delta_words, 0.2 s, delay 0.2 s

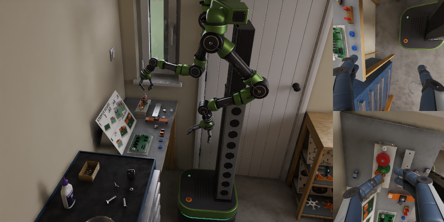R -158 1096 2150, -1 100 1, 99 0 11, 24, tips 0 -21 145, 12 20 146, -12 20 146. L 217 1156 1578, -37 92 14, 91 39 -16, 126, tips 0 75 145, 12 -74 147, -12 -74 147. Base. Camera 2083, 0 52 85, 100 0 0

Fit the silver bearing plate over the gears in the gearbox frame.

R right 62 down 77 near 37 cw 10 open 1t500500500i500500500m500500500 L right 0 B500500500
